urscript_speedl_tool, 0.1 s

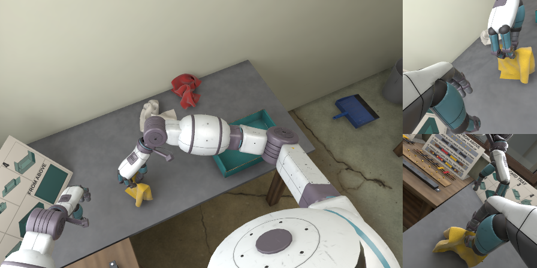R -292 1155 496, -7 100 -5, -83 -9 -55, 0, tips 23 52 151, 30 70 154, 6 70 153. L -463 1133 381, 0 100 0, 11 0 -99, 59, tips 21 -18 153, 30 -97 155, 6 -98 155. Base. Camera 2007, -3 85 52, 100 4 0

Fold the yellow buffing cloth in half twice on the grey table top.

speedl(in_tool([-0.002, -0.094, 0.043, -0.31, -0.02, 0.00]), a=5) # right
rq_move(255) # right
set_thumb([0.000, 0.000, 0.000]) # right
set_index([0.000, 0.000, 0.000]) # right
set_middle([0.000, 0.000, 0.000]) # right
speedl(in_tool([0.000, 0.000, 0.000, 0.00, 0.00, 0.00]), a=5) # left
rq_move(128) # left
set_thumb([0.000, 0.000, 0.000]) # left
set_index([0.000, 0.000, 0.000]) # left
set_middle([0.000, 0.000, 0.000]) # left
set_base([0.000, 0.000, 0.00])
